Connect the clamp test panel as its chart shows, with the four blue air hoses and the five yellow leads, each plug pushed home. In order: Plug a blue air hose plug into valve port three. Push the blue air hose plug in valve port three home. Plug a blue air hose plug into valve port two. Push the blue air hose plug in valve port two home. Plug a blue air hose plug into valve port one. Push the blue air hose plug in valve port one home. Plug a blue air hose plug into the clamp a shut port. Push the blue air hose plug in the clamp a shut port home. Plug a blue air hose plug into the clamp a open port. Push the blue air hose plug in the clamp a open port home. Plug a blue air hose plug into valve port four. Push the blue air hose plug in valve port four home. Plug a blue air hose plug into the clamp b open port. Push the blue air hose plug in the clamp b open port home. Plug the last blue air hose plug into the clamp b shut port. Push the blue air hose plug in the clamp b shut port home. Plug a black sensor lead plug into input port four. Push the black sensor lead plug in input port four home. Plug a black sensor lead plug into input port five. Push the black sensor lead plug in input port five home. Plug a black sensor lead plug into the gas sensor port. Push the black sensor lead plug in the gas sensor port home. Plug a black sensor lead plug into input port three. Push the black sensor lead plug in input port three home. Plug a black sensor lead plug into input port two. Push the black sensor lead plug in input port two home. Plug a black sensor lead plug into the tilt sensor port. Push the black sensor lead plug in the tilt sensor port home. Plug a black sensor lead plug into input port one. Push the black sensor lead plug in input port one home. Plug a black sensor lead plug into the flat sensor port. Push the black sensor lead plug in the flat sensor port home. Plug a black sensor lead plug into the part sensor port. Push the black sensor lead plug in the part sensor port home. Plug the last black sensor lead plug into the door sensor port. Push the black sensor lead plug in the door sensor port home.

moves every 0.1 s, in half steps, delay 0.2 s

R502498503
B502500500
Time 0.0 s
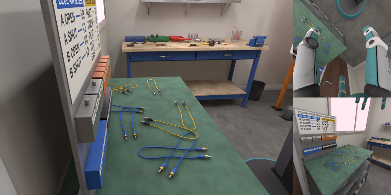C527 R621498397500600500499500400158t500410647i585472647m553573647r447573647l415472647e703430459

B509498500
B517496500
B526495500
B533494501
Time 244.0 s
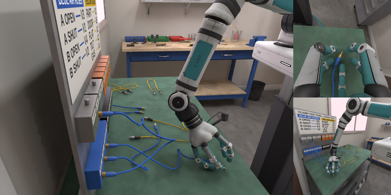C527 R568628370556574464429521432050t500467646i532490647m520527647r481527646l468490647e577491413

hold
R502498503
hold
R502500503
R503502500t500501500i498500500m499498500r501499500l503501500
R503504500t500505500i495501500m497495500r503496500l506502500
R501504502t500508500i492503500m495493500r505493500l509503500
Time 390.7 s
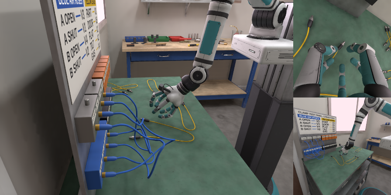C527 R515619441435574516545521587050t500468646i532490647m519526646r480527646l469490646e585477452

R469526506500514500500
R479524506
R488522504t500501500i498500500m499499500r501499500l501501500
R495514504t500504500i495502500m497496500r503496500l504502500
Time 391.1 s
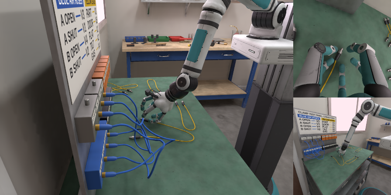C527 R506625442439575527559520578050t500468646i532490647m519526646r480527646l469490646e581487450

R500508503t500508500i492503500m495493500r505494500l508503500
R502508503t500510500i490503500m494491500r506492500l510503500
R502508503t500511500i489504500m493490500r506491500l510504500
R500506503t500511501i488504500m493490500r505491501l510504501
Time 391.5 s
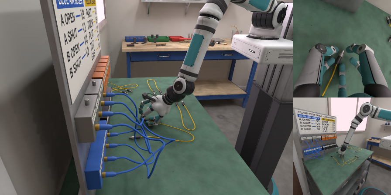C527 R504629443439575527559520578042t500471646i528491647m517524647r483524646l473491646e579490450

R500504503t500510501i489503500m493491500r505491501l509504501
Rt500503497i493502495m496494495r502494496l506504496
Rt500516490i477507485m486481485r512479485l523511485
Rt500523484i469510476m481474476r517470475l532515475
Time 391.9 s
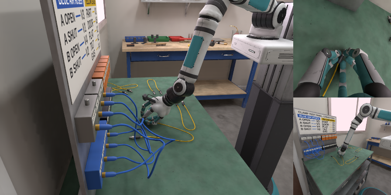C527 R504630443439575527559520578020t500483647i517495647m511514647r490517647l483492647e579492450

R501494502t500523486i471510478m482476478r517469476l531515475
R502478503t500519489i475509481m485478482r514472479l528515478
R502460503t500518488i474508480m485478480r515472478l528516477
R502438503t500519487i473508478m484477478r515471475l529516476
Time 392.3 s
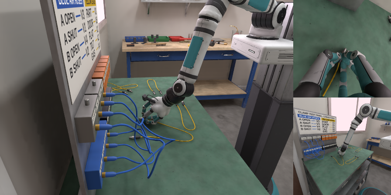C527 R503631443439575527559520578005t500491643i507498643m504507643r496514645l489491645e579492450

R502428503t500517488i475508480m486479480r514472478l527515478
R502448503t500515490i478507483m487481484r512475481l524514481
Rt500512492i482506487m490484487r510478485l520512485
R501498502t500508495i487504491m493489492r507483489l515510489
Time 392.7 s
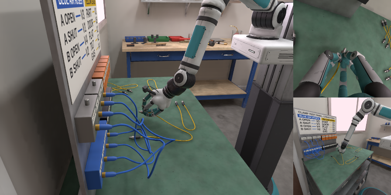C527 R504619443439575526559521578004t500491644i507498644m504507644r496514646l490492646e582482452

Rt500509494i486505490m492488490r508481488l516511488
Rt500511493i485505489m492487489r508480487l518511487
Rm492487490
R496484498501494502500t500510494i485505490r508481488l517511488
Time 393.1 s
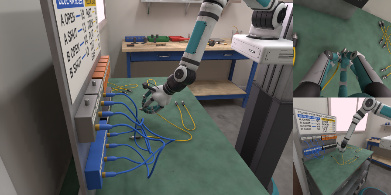C527 R504617443439575527559520578006t500490645i508497644m504507644r496514646l489492646e582480453

R485462491501482502500
R477448487498472501500m492488491
R476448488498468501500i486505490
R471456489500466500500
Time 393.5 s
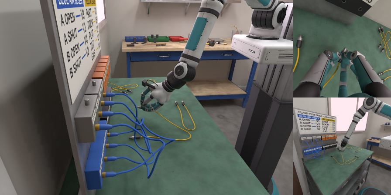C527 R501612441436574522552520583006t500490645i508497644m504507644r496514646l489491646e583478454

R466464489500466500500i486505491r507482489l516511489
R454472490498468501500m493488491
R441482490498468501500t500509494
R437494494500476500500m493489492
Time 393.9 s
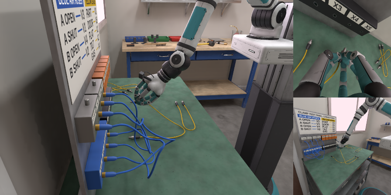C527 R494603438433574505529521593006t500490645i508497644m504507644r496514646l489492646e584471460

R441502496t500509495i487505491l516510489
R456504496498496501500
R480498498i486505491m492488492l516511489
R496496501t500510494m493488491
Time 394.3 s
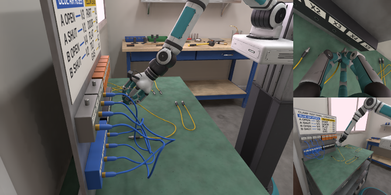C527 R480603436433574496517521596006t500490645i508497644m504507644r496514646l489492646e579474464

Rt500509494i487505491m493489491
Rt500509495i488504492m494490492r506483490l515510490
Rt500508496m494490493r506484491l514510491
Rt500508495
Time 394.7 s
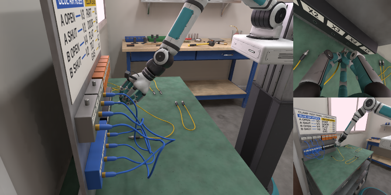C527 R479603435432574495516521596006t500490645i508497644m504507644r495514646l489492646e578476465

Rt500508495
Ri489504493m495491494r505485491l513509491
Rt500507496i490504494m495492494l512509492
Rr505485492
R497496502
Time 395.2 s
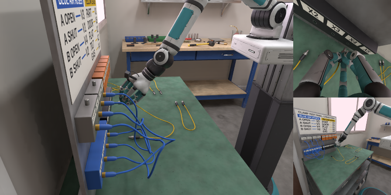C527 R479603435432574495516521596006t500490645i508497645m504507644r495515647l489492646e578476465

R486494501500502500500
R481494502r505485492
R486496501i490503494m495492495
R491496502
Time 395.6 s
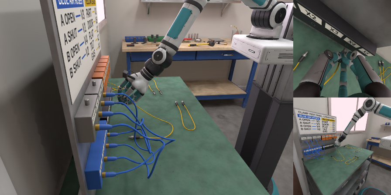C527 R476603435432574495516521596007t500490645i508497645m504507644r495515647l489492646e578477465

R497498502t500506496i491503494
R500498503r505486492l511509492
R500498503r504486492
R498498501t500507496i490504494m495492494r505485492l512509492
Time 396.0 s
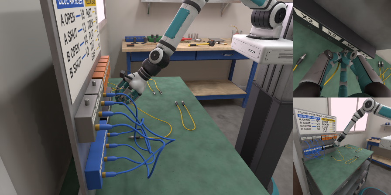C527 R474603435433574496517521596007t500490645i508497645m504507644r495515647l489492646e577478465

R498500501t500508496i489504493m494490493r506484491l514509491
Rt500509495i487505492m494490492r507483490l515510490
hold
Ri488504492m494490493r506483490l514510491
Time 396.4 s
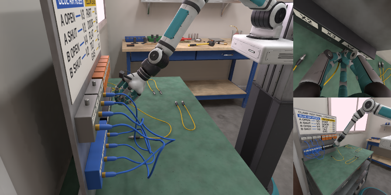C527 R474603435433574496517521596006t500490645i508497645m504507644r495515647l489492646e577479465

Rt500508495r506484490l514509491
Rt500507496i489504493m495491494r506484491l513509492
Rr505484491
hold
R500500503i490504494r505485492
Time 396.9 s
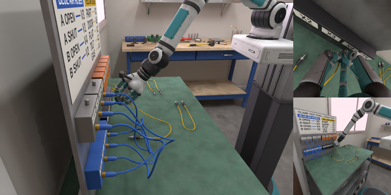C527 R474603435432574496517521596006t500490645i508497645m504507644r495515647l489492646e577479465

Rm495492494l512509492
hold
Rm496492495
Ri490503494
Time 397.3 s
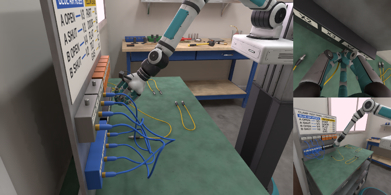C527 R473603435433574496517521596006t500490645i508497645m504507644r495515647l488492646e576479465

Rt500506496i491503494r505486492
R500496503
hold
R500494503t500507496i490504493m495492494r505485491
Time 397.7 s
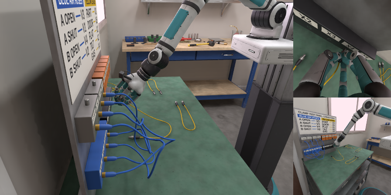C527 R473603435433574496516521596007t500490645i508497645m504507644r495515647l488492646e576479465

R498494501t500508495i488504492m494490493r506483490l514509490
R498494501500500503500t500509495r507483490l515510490
R497494502501500507500t500505498i493503496m497495497r503488494l509508494
R500496503500500516500t500503499i496502498m499497498r501490496l506507496
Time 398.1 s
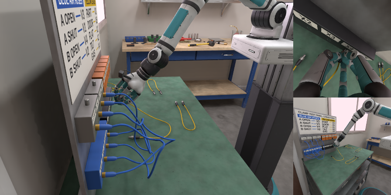C527 R473602435432574495516521596006t500490645i508497644m504507644r495515647l489492646e577479465

R500498503499500521500
R501498502497500525500t500504498i494502497m498495497r503488495l508507495
R501500502497500528500t500505497i493503495m497494496r504487493l510507494
R503502500495500529500t500506497i491503495m496493496r504486493l511508494
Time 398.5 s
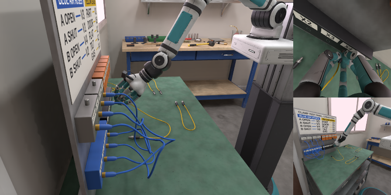C527 R473602435425565495514523596008t500489646i509497645m504508644r494516647l487492647e577480464

R502502499495500527500t500507496i490503494m496492495r505485492l512508493
R500500500498500517500t500507496i490504494m495491495r506484492l513508492
Rt500498501i503499501m503503502r499495499l501504500
Rr499494499l501505500
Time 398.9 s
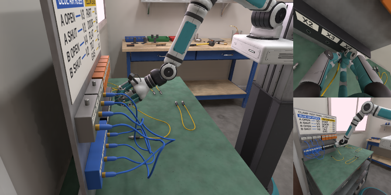C527 R473603435414550494509528596007t500490645i509497645m504507644r495515647l488492647e575484462

Ri502499501r499493499
Rm502501501r500491498l503507498
Rr500490497l504508498
R498496501t500498500i502499500m502502500r498491496l501507497
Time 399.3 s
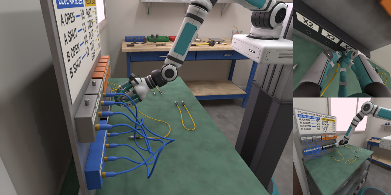C527 R473602435413549493509528596012t500487647i512496646m506510646r493516649l486492648e575484462

R498492501m502502500r497491496l501508497
R496488501t500498500i503499500m502502500r497490496
R497488502t500495500i505499500m503504500r495493496l498508497
R497488502t500497500i503499500m502502500r497491496l500509497
R496490501t500495500i505498500m503505500r496494495l498508496
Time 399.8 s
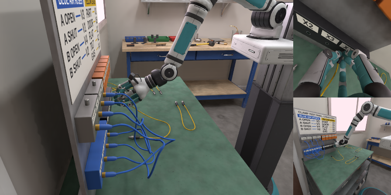C527 R473602435413549494509528596015t500486647i514495646m508511646r491516648l484492648e576484462

R497492502t500498500i502499500m502502500r498492495l501508496
Rt500495500i505499500m503504500r497495495l499507496
Rt500493500i507498500m504506500r496498496l496505497
Rm504506501r495499497l496504498
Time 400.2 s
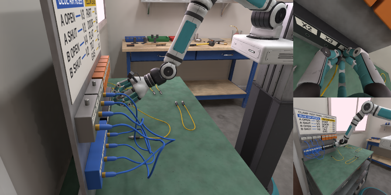C527 R472600435413549494509528596024t500481647i518494646m511515646r487517647l479494647e576483462

R504496502l496503498
Rr497498499l498503499
R507498502t500497500i504499501m502503500r497501500l496501500
R512504503502496499500r498502501
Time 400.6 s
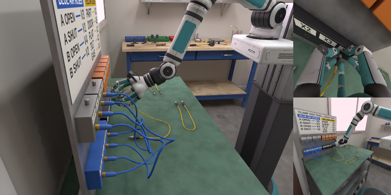C527 R471600435413549494509528596035t500474647i524492646m515521647r483519644l474495645e576483462

R512510503502494499500l497500501
R505518503502496499500r500503502l500497502
R500522503t500503500i497501500m498497500r502503502l501496502
R501516502500498500500t500505500i495501500m497496500r504501502l504497501
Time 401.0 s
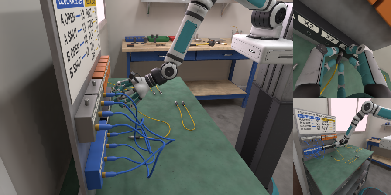C527 R473601435413549492507527596041t500471647i527491647m517523647r481520645l471496645e576483463

R504508502i494502500m497496500r504499501l505499500
Rt500505500i494502500m497496500r504497500l505501500
Rt500505500i494502500m497496500r504495500l505501500
Rt500505500i494502500m497496500r503495500l505501500
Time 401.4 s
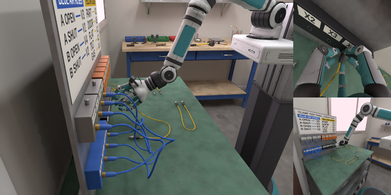C527 R473605435414550491505526596035t500475647i524492647m515520647r483522647l473492647e574486462

Rt500505500i494502500m497495500r503495500l505501500
Rt500505500i494502500m497495500r503495500l505502500
Rt500505500i494502500m497495500r504495500l505502500
Rt500505500i494502499m496495500r504495500l505502500
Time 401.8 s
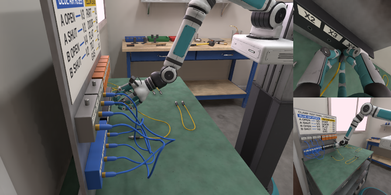C527 R473605435414550491505527596024t500481647i517494647m511516647r487517647l479493647e574486462

Rt500505500i493502499m496495499r504495499l505502500
R502498503t500505500i498500499m496495500r501499499l506502500
Rt500501499i497501498m498498499r502497498l502501499
Rt500509494i485505490m492489491r509487491l514504491
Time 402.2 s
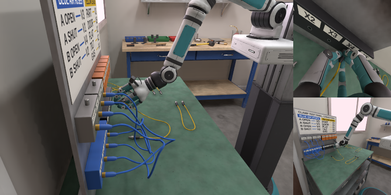C527 R473605435414550491505527596013t500487647i513496648m508511647r490513648l483495647e574486462

Rt500518487i472509479m484478479r517475480l527508480
R498498501t500526480i463512468m478470468r523468469l536512469
R496500501t500525481m479471470l534512471
R494502502t500524482m480472471r521470471
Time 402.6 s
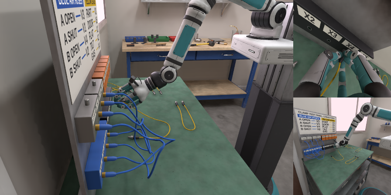C527 R473605435414550491505527596009t500488646i512496647m507509646r492512647l485495647e574486462

R490504503t500524483
R487506503l533513472
R484506502
R481506502
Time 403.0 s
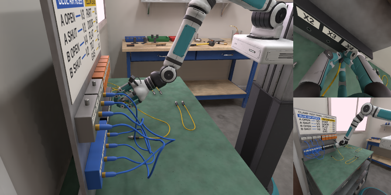C527 R472605435413549491505527596007t500489645i511497647m506508646r492512646l486495646e574486463

R484508502
R485510504r521470470l533511472
R482510504
R482512504
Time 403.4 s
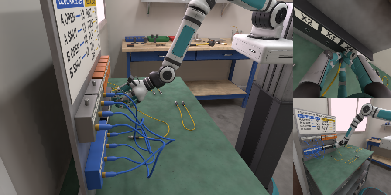C527 R471605435413549491505527596007t500490645i511497646m506509646r492512646l486495646e574487463

hold
hold
R487510503
R491506502
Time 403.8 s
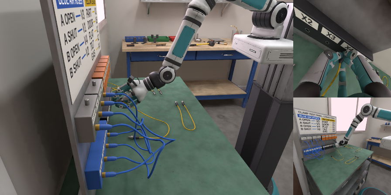C527 R471605435413548491505527596007t500490645i511497646m506509646r492512646l486495646e573488463

R496504501
R498502501
R501500502
Rt500518487i472509478m484477479r517476479l527509480
